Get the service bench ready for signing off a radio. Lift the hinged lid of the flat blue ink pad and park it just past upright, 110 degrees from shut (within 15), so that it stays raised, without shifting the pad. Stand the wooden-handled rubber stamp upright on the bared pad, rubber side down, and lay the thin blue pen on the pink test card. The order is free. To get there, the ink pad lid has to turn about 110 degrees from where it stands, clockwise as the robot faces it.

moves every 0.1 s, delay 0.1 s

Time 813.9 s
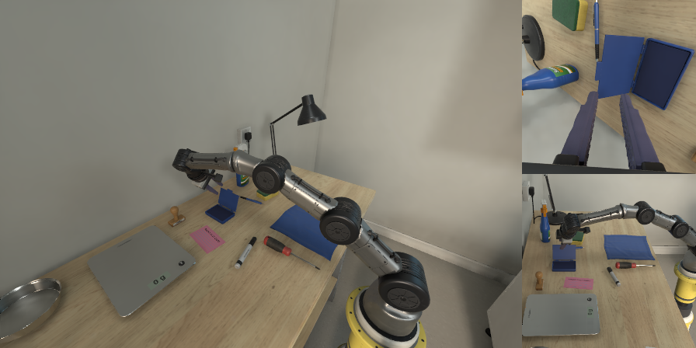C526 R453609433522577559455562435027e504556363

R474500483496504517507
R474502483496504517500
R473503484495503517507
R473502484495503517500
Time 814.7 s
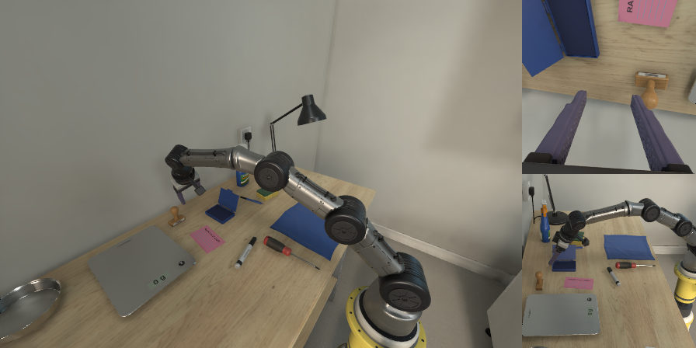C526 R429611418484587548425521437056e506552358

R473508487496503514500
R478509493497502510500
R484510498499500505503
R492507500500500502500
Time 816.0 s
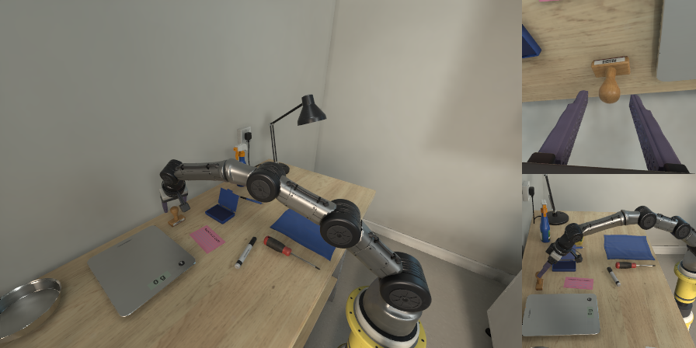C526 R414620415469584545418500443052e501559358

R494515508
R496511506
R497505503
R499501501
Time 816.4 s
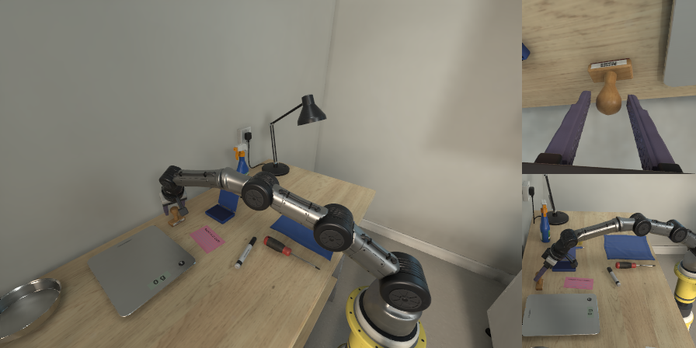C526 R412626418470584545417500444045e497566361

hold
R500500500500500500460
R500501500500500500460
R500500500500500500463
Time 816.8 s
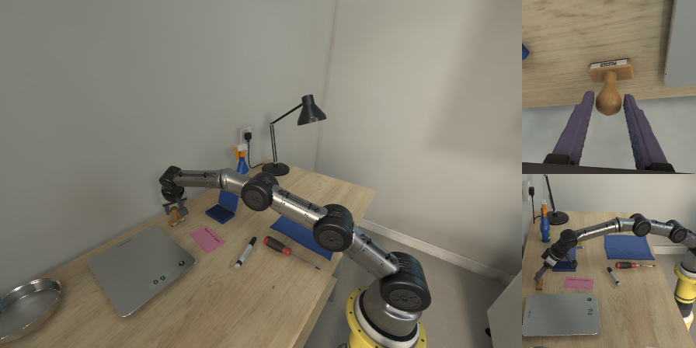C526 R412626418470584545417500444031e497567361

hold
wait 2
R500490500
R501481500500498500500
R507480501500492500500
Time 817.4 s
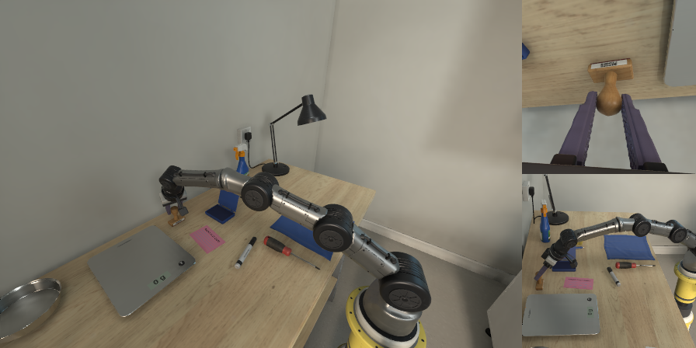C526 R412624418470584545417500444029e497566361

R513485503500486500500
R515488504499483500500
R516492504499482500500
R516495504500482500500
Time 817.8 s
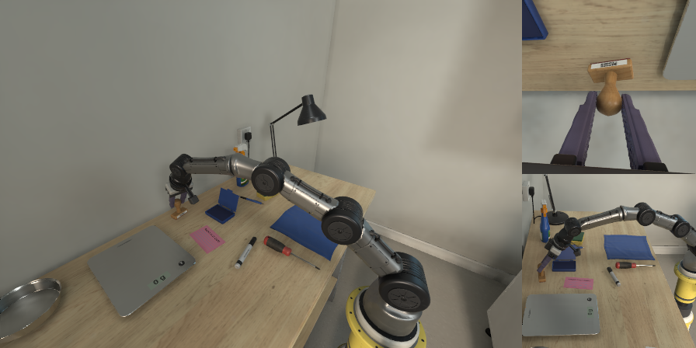C526 R417617419461584537431500427029e507553363

R517496503500483500500
R517497504500482500500
R517498504500482499500
R517499504500482499500
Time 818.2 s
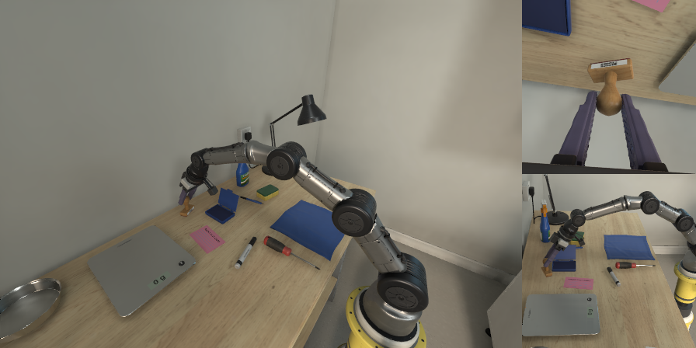C526 R423615421452584527450500413029e514548366

R517499504500482500500
R516500504500482500500
R516500504500482500500
R517501504500482500500
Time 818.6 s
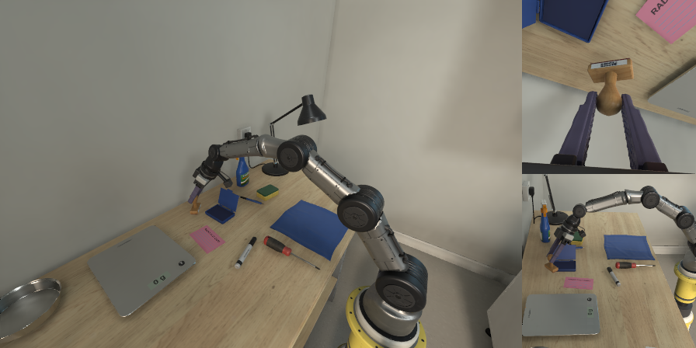C526 R432615423447584511479500402029e521545372

R517500504500482500500
R516500504500482500500
R516501504500482500500
R517502504500482500500
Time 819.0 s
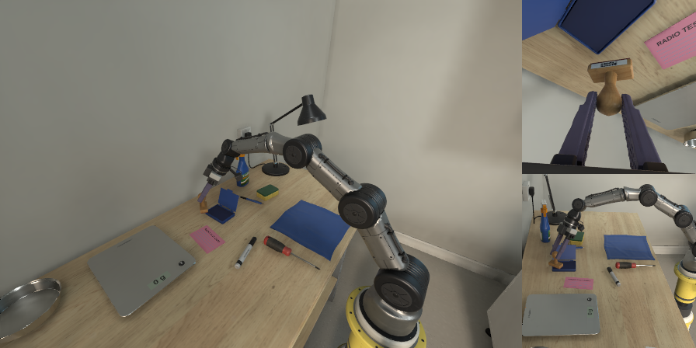C526 R438615425445584498503500400029e524546376

R517502504500482500500
R517503504500482500500
R517504505500483500500
R518509505500487500500
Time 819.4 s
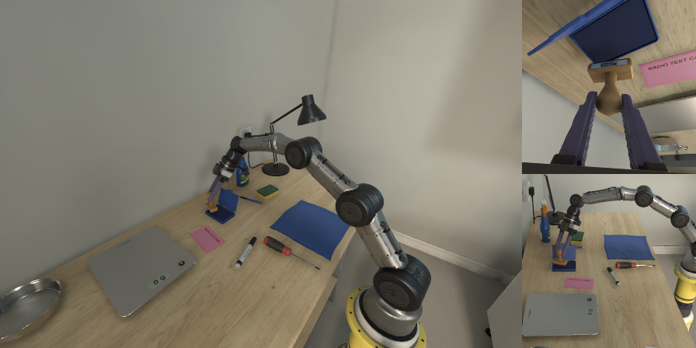C526 R447616427448584481534500406029e526552385

R516513504500491500500
R510514502
R504513500500499499500
R501508500
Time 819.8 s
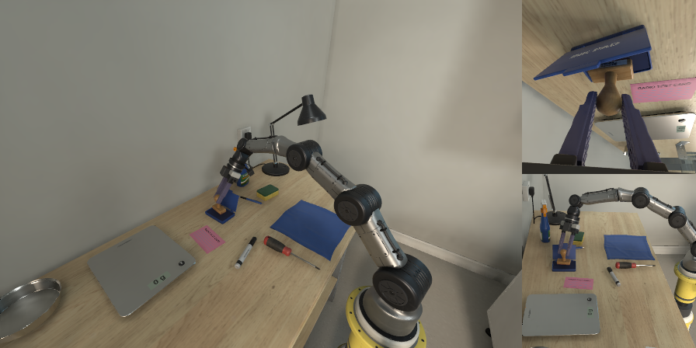C526 R452621428451584475544500410029e527554387

hold
hold
R500501500500500500522
hold
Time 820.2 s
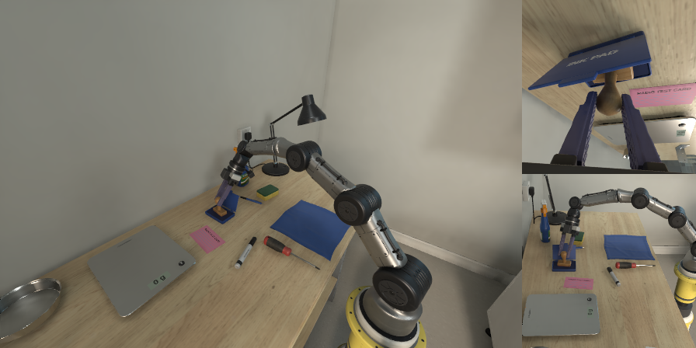C526 R452623428451584476544500410029e527554387

hold
hold
R501498501
R504489503
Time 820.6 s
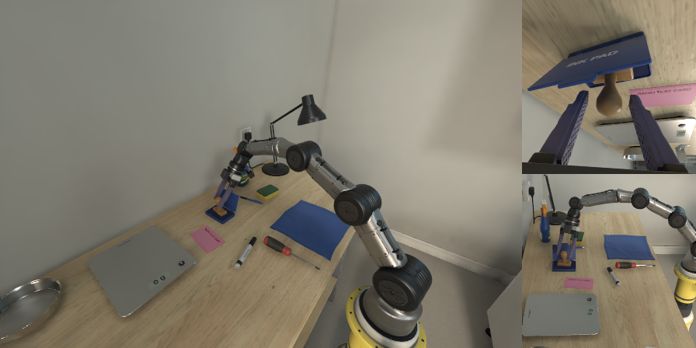C526 R452623428451584476544500410051e527554387

R509479505500501500500
R514470509500507497500
R517467512500513494500
R517475519500515493500
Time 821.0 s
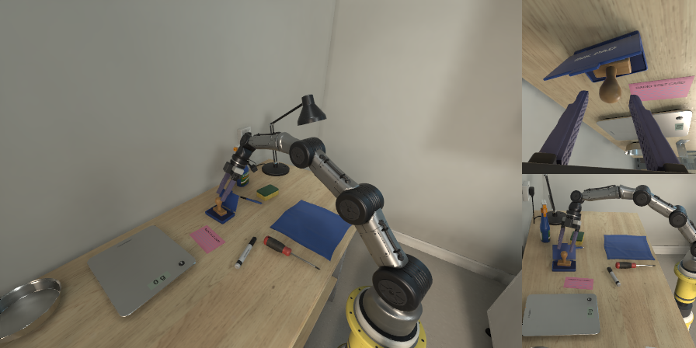C526 R456614430452585478540499408051e530551387

R516485525500516493495
R519495527500518492500
R522498526500518492496
R526500524500517492500
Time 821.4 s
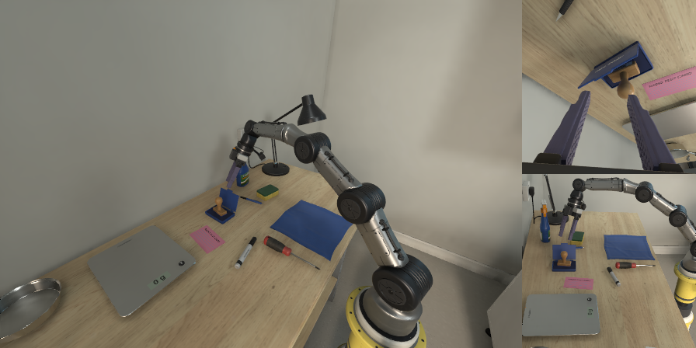C526 R465607442458590491512495401043e533548388

R529500521500517492496
R529503518500517492500
R529507516500517492497
R524517512500518492500
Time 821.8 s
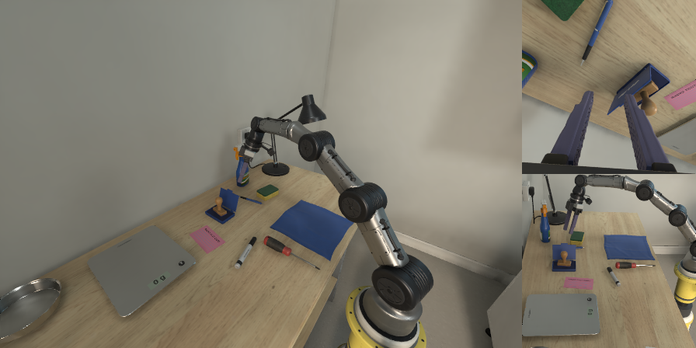C526 R478608451469595500485495401036e537547389

R517526509500518492500
R510532506500516492500
R505535504500515493500
R502531502500510496500
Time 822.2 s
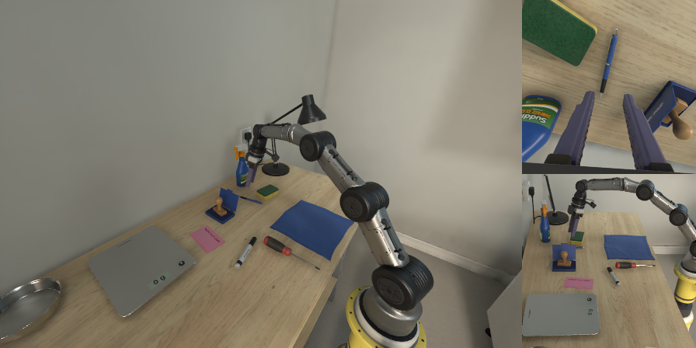C526 R485618454480598506462498408036e536548389

R501523501500505498497
R500513500501502499497
hold
hold
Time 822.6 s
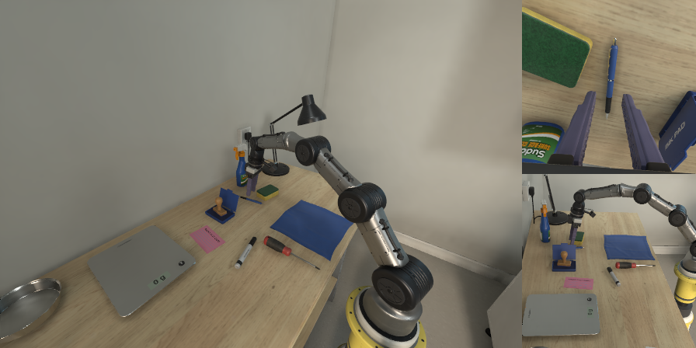C526 R485628455485598508452500412033e534551390

hold
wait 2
R499507500
R498515501499500500497
R498519500
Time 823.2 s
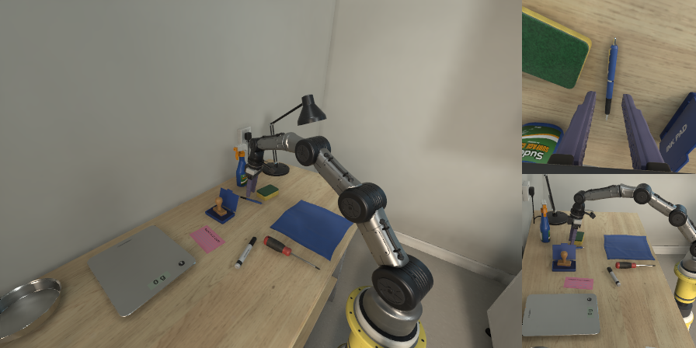C526 R485630455485598508452500412033e534551390

R498516501
R498513501501500500496
R499511500
hold
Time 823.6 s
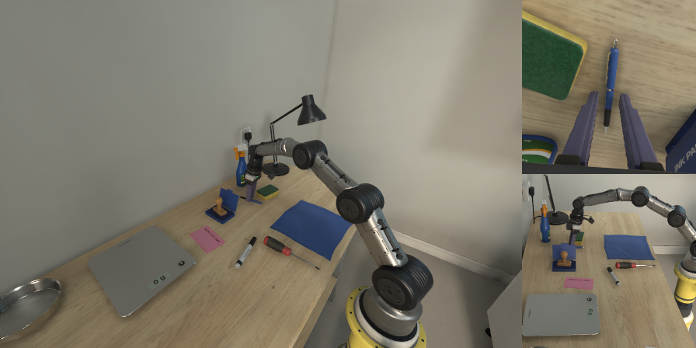C526 R484637455485598508452500412026e532555392

R500502500
hold
R500500500500500500474
hold
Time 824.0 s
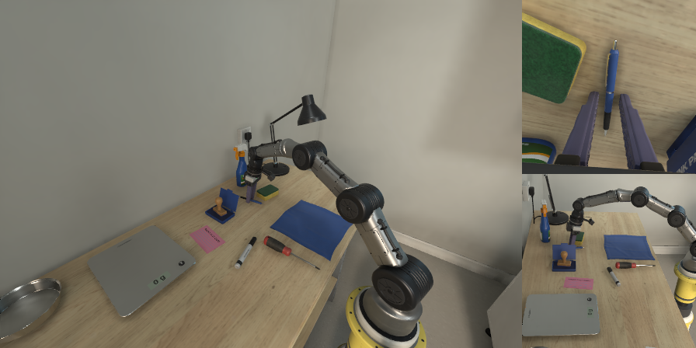C526 R484638455485598508452500412019e532555392

hold
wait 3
R500491500
R500480500
R499467499500501500500
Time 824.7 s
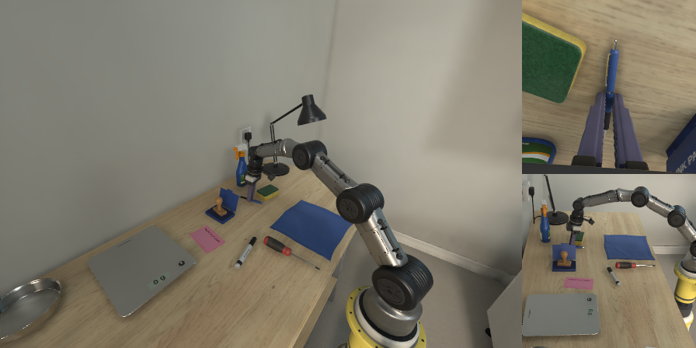C526 R484637455485598508452500412009e532555391

R498459497
R494455491500503500500
R490458483500505500500
R484466473500505500500
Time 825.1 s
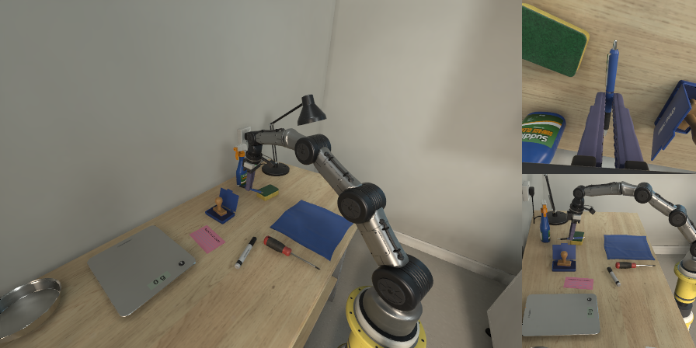C526 R482617452485598509449500414009e533547386

R479476464499504500500
R476487459499505500500
R475495458500505500500
R475499458500505500500
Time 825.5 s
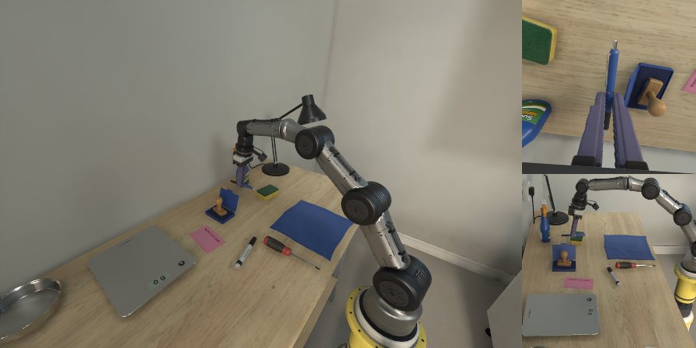C526 R474608438485598510444500417009e531541377

R474500457499505500500
R474500457499504500500
R475500457500504500500
R475504457500505500500
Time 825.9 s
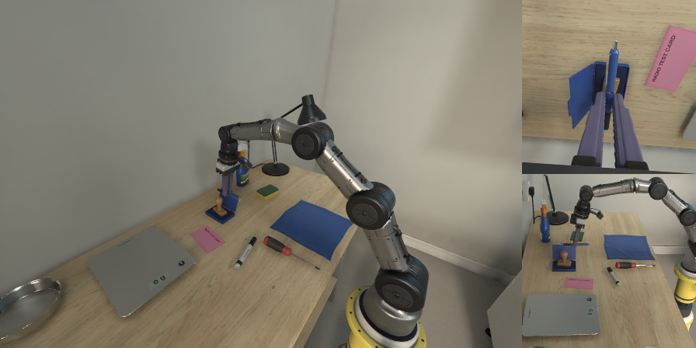C526 R463608419487599511438500422009e527536367

R475510459500505500500
R478519463500505500500
R481529468499504501500
R487539478499504501500
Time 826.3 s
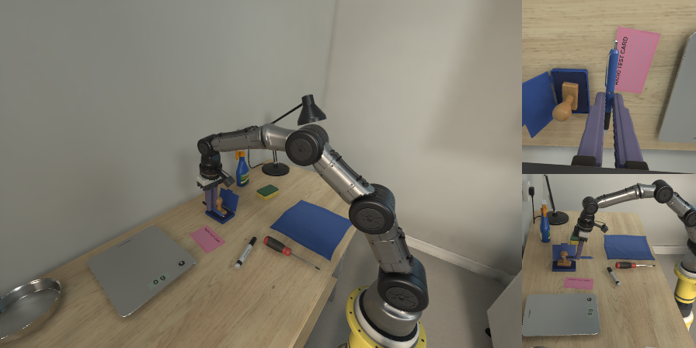C526 R452613401488598512432501427009e522536358

R492543488500503500500
R497539494500502500500
R499531499
R500522501
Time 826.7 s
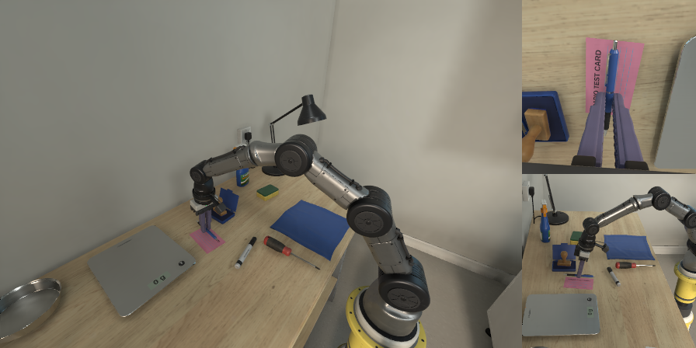C526 R448630394488599512428500430009e516542356

R501515500
R500507500
hold
hold
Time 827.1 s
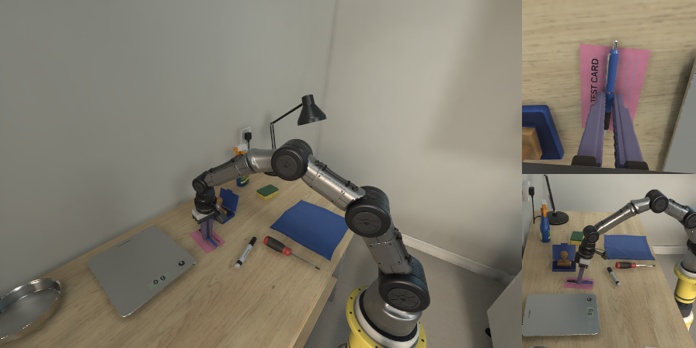C526 R448637395488598512428500430009e515544357

hold
R500500500500500500517
hold
hold
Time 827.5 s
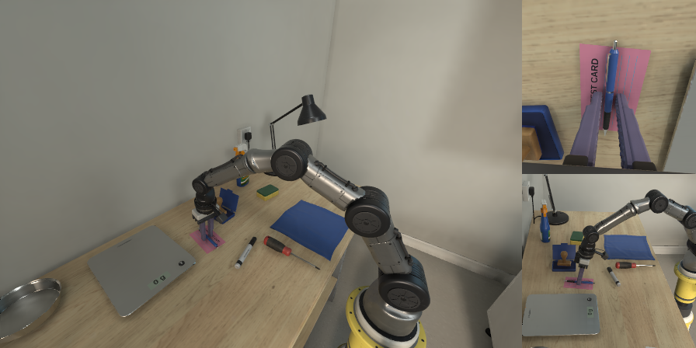C526 R448637395488598512428500430024e515544357

hold
R501494500
R501485499
R504472498500500500513
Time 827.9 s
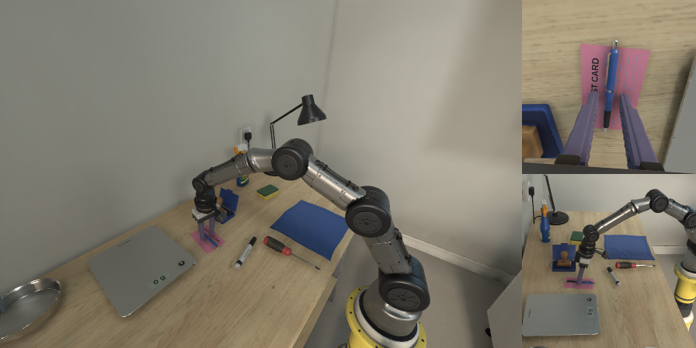C526 R448635394488598512428500430026e515544357

R508460495
R513455492500500500526
R517455490
R517462491500500500517
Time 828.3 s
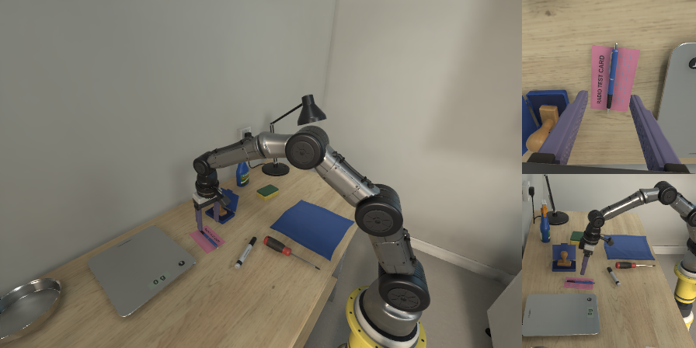C526 R454615391487598513428500430060e524533352

R513473493
R508484495
hold
hold
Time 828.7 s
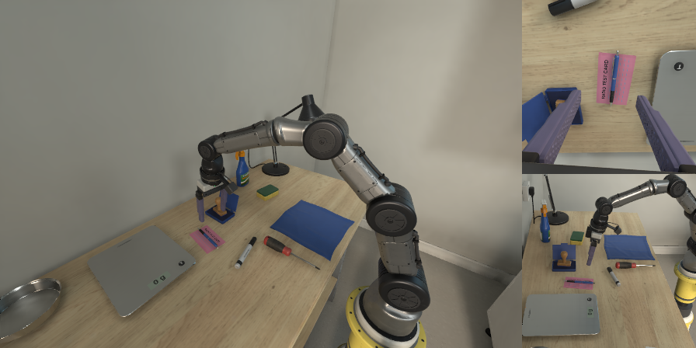C526 R457607389487598513428500430070e529529350

hold
R500500500
hold
hold
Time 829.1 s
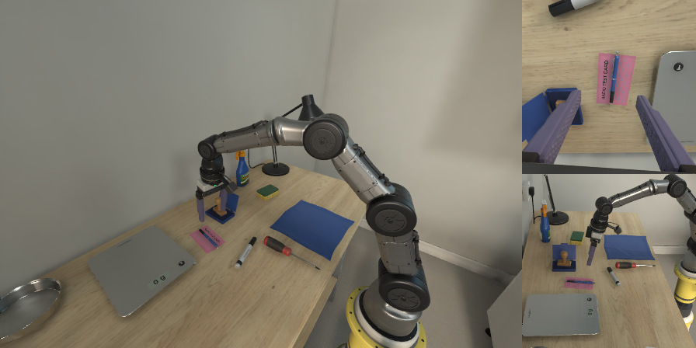C526 R457607389488598513428500430070e529529350

hold
hold
hold
hold
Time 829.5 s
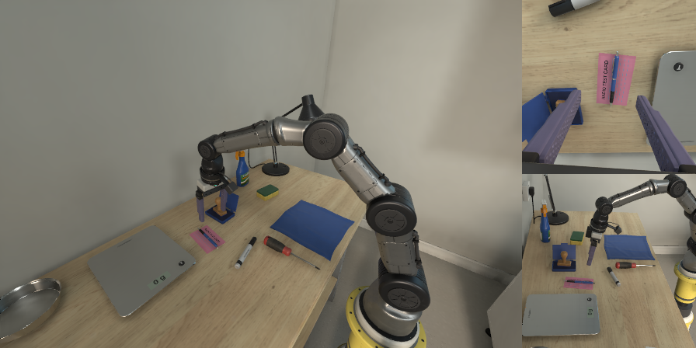C526 R457607389488598513428500430070e529529350

done
